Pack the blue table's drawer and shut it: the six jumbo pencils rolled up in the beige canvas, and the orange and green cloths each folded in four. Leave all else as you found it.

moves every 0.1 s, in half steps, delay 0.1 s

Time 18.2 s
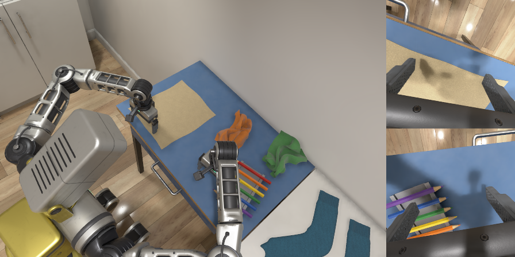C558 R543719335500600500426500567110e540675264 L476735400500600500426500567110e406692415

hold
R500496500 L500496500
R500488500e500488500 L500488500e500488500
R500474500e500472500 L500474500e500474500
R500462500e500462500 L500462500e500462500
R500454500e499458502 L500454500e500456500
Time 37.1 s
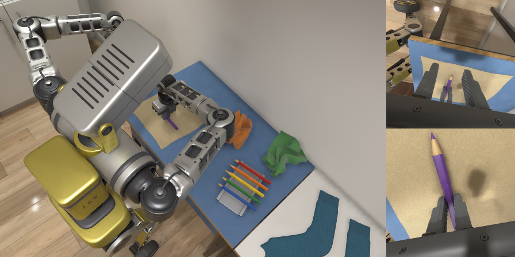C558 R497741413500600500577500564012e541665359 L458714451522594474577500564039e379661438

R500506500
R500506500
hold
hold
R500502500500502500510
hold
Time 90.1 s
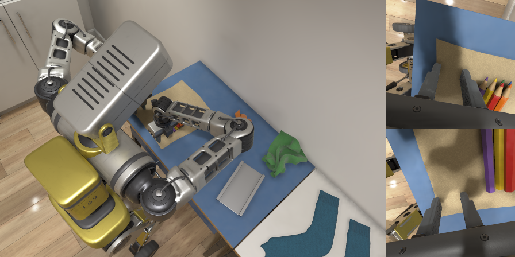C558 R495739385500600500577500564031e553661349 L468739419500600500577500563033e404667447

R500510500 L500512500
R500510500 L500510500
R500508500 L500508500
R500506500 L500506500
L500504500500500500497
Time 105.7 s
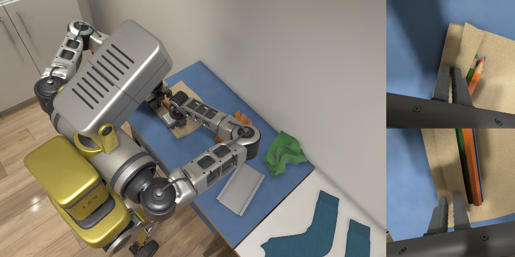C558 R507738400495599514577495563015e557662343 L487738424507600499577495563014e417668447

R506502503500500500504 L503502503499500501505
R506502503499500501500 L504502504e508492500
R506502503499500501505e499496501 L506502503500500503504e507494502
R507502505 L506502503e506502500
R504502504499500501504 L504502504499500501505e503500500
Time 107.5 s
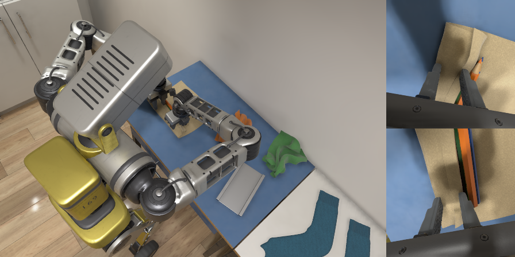C558 R509738402491599511577500564036e558662343 L489738426504600496577500564037e420667447

R506502503499500501505 L504502504500500503504
R504502504 L504502504
R504502504500500500504 L504502504500500500505
R504502504 L504502504
R506502503500500500505 L505504506500500500504
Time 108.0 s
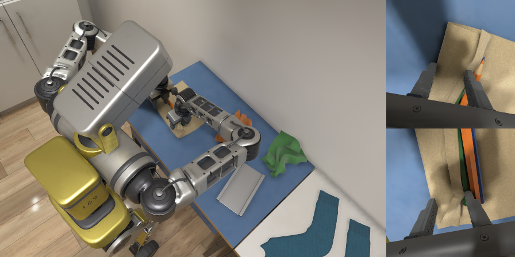C558 R510738403490599510577501564045e558663343 L491738427503600496577501564046e421667447

R506502503 L506504503
R504502504 L504502502
R503502503 L503502503
hold
hold
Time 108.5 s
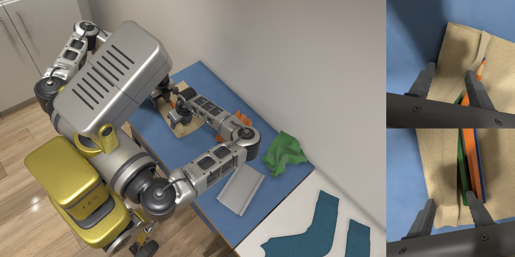C558 R511738404490599510577501564050e558663343 L492738428503600496577501563050e422667447

hold
R500498500501500499500
R500494500
R499488499
R494482497501500499506
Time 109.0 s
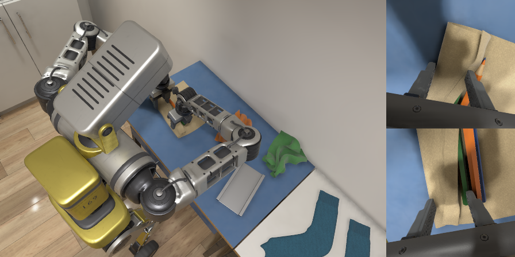C558 R511737403491599510577500564050e558662343 L492738428503600496577501564050e422667447

R489486491
R484494485500500500506
R481498485
R481500485500500500506
R480500483
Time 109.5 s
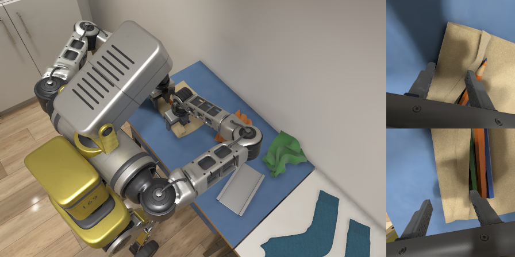C558 R507735400491599511577500564068e558661342 L492738428503600496577501564050e422667447

R481500485
R486504488
R492510494
R496514498
R499514499
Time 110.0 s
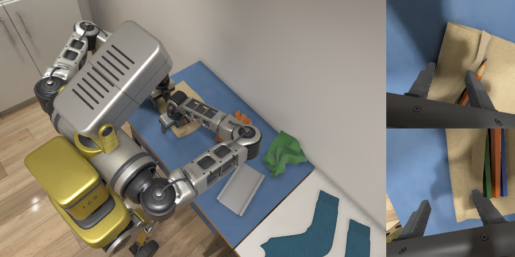C558 R503737397491599511577500564068e557661343 L492738428503600496577501564050e422667447

R500510500
R500506500
hold
hold
R501504501499500501503 L499502499500500500503
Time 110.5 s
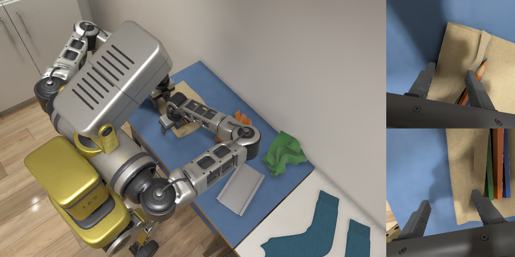C558 R503738397492599511577499564068e557662343 L492738428503600496577501564050e422667447

R501504501499500501505 L499502499500500500508
R501504501 L497502497
R504502504500500500503 L496502498500500500505
R504502504 L494502497
R506502503500500500503 L496502496500500500505
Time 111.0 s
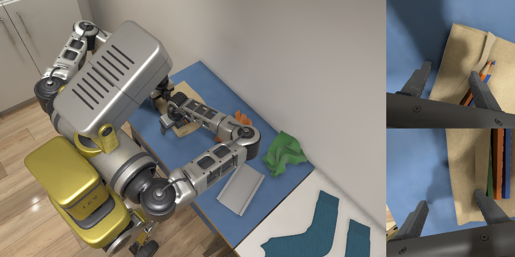C558 R504738398492599511577499564076e557662343 L491738427503600496577500564063e421667447

R506502503 L496502496
R507504505 L494502497499500501505
R504502504 L494502497
R504502504499500501505 L496502496500500500505
R505504506 L496502496
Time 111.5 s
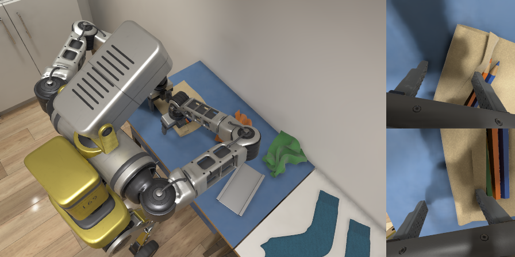C558 R505738399492599511577499564084e557662343 L489738426503600496577500564078e420667447

R506504503 L494502497500500500505
R506504503 L494502497
R506504503500500500505 L496502496499500501505
R504504504 L496502496
R504502504 L497502497
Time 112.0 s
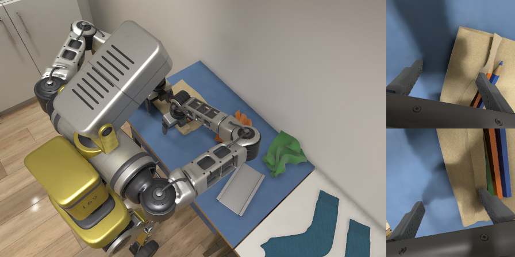C558 R507738400492599511577499564089e558662343 L488738425503600496577500564088e419667447

R503502503 L497502497
L497502497
R503504500 L499502499500500500500
L500502500500500500503
R500502500
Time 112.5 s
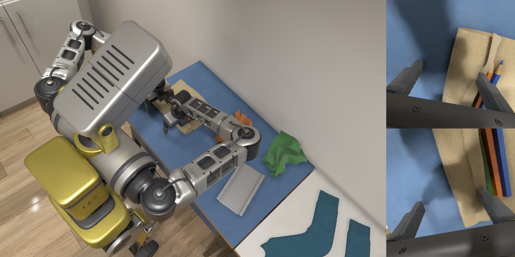C558 R507738400492599511577499564089e558662343 L488738424504600497577499564091e419667447

hold
hold
hold
R501500501 L501498501500500500497
R501496501499500501494 L501494501500500500492
R504488502 L503488503
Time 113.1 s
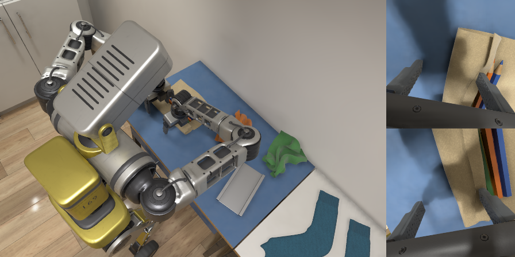C558 R507738401492599511577499564089e558662343 L488738425504600497577499564083e419667447

R507484505500500500486 L507484505499500501491
R510484508 L510486508
R512488510499500501484 L512488510500500500486
R516494515 L516492512500500500500
R520498517500500503485 L520498517499500501485
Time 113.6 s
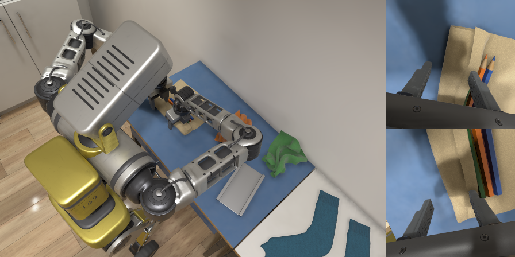C558 R510734403491599510577500564057e558661342 L490735427503600496577500564060e421666447

R522500518 L522500518
R523500519499500501485 L520500517499500501486
R522500518497500503500 L520500517497500503500
R520502517499500501493 L519502515497500503495
R516504512 L514504512
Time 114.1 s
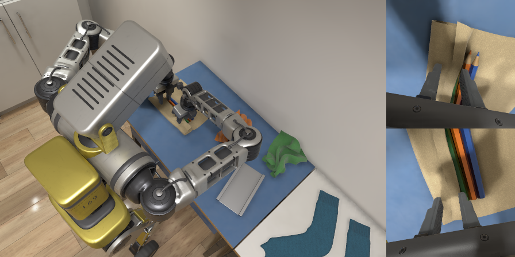C558 R516734408489599509577503564020e558662343 L496735431501600494577503564026e426666447

R511506509499500501500 L508508509
R505510506 L506510503
R501512501 L503512500
R500512500 L500512500
R500512500 L499510501
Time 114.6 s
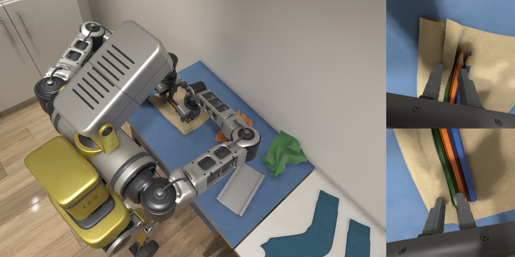C558 R518737409488599508577504564020e557664343 L498737433501600494577503564026e427668447

R500510500 L499508501
R500506500 L500506500
hold
hold
R500504500500500500496 L500502500500500500495
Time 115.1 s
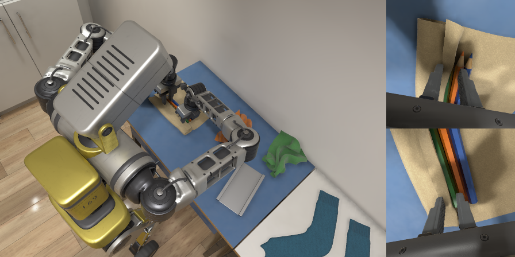C558 R518738409488599508577504564020e557665343 L498738433501600494577503564026e427668447

hold
hold
hold
R500504500500500500496 L500500500500500500495
hold
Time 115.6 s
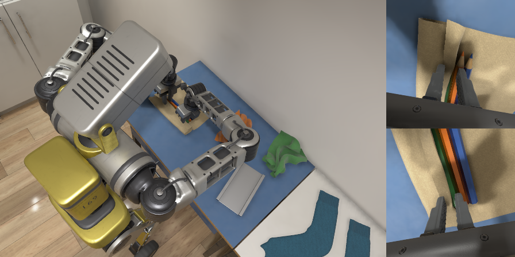C558 R518738409488599508577504564016e557665343 L498738433501600494577503564021e427668446

R500504500500500500497 L501502501500500500495
hold
hold
L500500500
R500504500501500499497 L500500500500500500497
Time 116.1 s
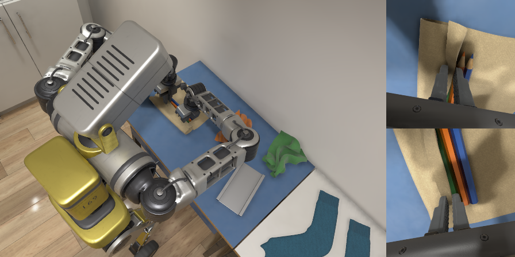C558 R518738409488599508577504564008e557665343 L498739433501600494577504564011e428668446

L500500500500500500496
R503504500500502500506
L501500501500500500504
hold
L500500500
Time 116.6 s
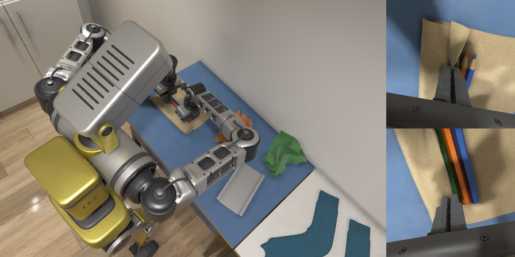C558 R518738409488599509577503563003e557665343 L498739433501600494577504564005e428668446

R500504500500500500495 L500502500500500500495
hold
hold
hold
hold
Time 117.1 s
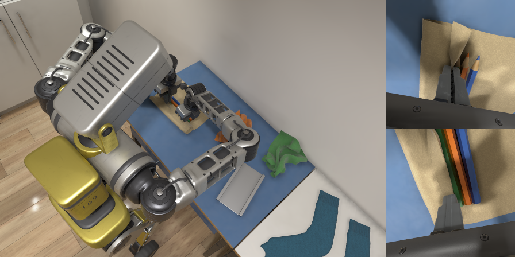C558 R518738409488599509577503563000e557665343 L498739433501600494577503564002e428668446

hold
L500500500
hold
hold
R500500500
R500496500 L500498500
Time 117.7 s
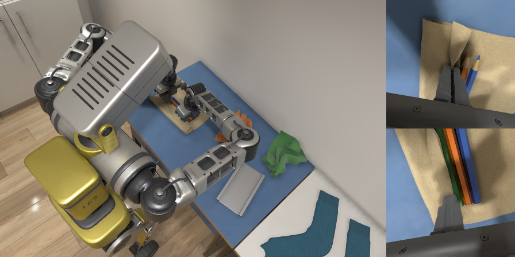C558 R518738409488599509577503563000e557665343 L498739433501600494577503564002e428668446

R499490499 L500494500
R499484499500500500510 L499490499501500499500
R500484500500500500509 L496486498503500497500
R500486500501500499509 L494482497503500497500
R499486499 L495482494e491484502
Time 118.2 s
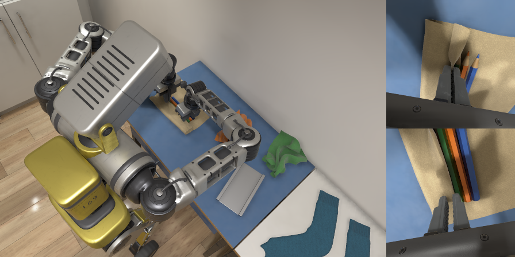C558 R518735409488599509577503563008e558663343 L497736433502600495577501564002e426667447

R499486499501500499513e501486501 L495484494501500499500
R497488497501500499500e499482499 L492484494
R497488497500500497510e500490500 L492484494
R499488499500500497500e500496500 L492484494
R499490499501500499505e500494500 L490484492
